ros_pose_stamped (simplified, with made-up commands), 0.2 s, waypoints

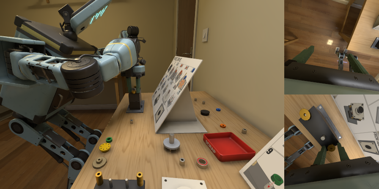R 486 -114 115, 0 0 -100, 93 -37 0, 36. L 448 363 248, 0 0 -100, 0 -100 0, 110. Base. Camera 570 -757 297, -6 95 -30, 100 5 -5
right_pose: {position: {x: 0.4862, y: -0.1136, z: 0.1145}, orientation: {x: -0.827, y: -0.562, z: 0.000, w: 0.002}}
right_gripper: {position: 0.0361}
left_pose: {position: {x: 0.4476, y: 0.3628, z: 0.2475}, orientation: {x: 1.000, y: 0.000, z: 0.000, w: 0.001}}
left_gripper: {position: 0.1100}
base: {forward: 0.0000, left: 0.0000, turn_left: 0.000}

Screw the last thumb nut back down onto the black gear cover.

right_pose: {position: {x: 0.4852, y: -0.1134, z: 0.1145}, orientation: {x: -0.746, y: -0.666, z: 0.000, w: 0.002}}
left_pose: {position: {x: 0.4476, y: 0.3627, z: 0.2476}, orientation: {x: 1.000, y: 0.000, z: 0.000, w: 0.001}}
base: {forward: 0.0000, left: 0.0000, turn_left: -0.001}
